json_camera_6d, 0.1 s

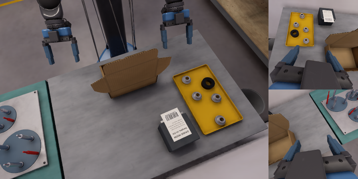R -286 -121 673, 9 92 39, -100 10 -1, 94. L 180 -193 687, 16 91 39, -98 19 -5, 94. Base. Camera 724, -4 -41 -91
{"right": {"position": [-0.286, -0.121, 0.673], "rotation": [0.042, 0.383, -0.923, -0.995, 0.098, -0.005], "gripper": 0.094}, "left": {"position": [0.180, -0.193, 0.687], "rotation": [0.121, 0.371, -0.921, -0.980, 0.194, -0.050], "gripper": 0.094}, "base": [0.000, 0.000, 0.000]}

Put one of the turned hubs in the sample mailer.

{"right": {"position": [-0.288, -0.122, 0.673], "rotation": [0.042, 0.382, -0.923, -0.995, 0.099, -0.004], "gripper": 0.094}, "left": {"position": [0.178, -0.194, 0.687], "rotation": [0.120, 0.370, -0.921, -0.980, 0.195, -0.049], "gripper": 0.094}, "base": [0.018, 0.029, 0.030]}
